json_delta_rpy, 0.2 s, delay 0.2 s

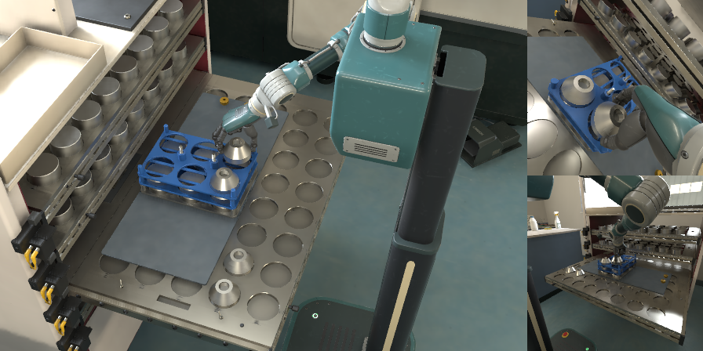R 403 -200 142, 1 1 -100, 95 32 1, 68, tips 15 5 125, 23 89 126, 6 87 125, -10 43 56, -22 42 51. Base. Camera -23 999 1394, 19 -66 -73, -96 -29 1

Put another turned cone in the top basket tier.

{"arm": {"position": {"x": 0.3, "y": -1.6, "z": -8.3}, "rotation": {"roll": -1.0, "pitch": -0.8, "yaw": 0.0}, "grip": 0.55}}
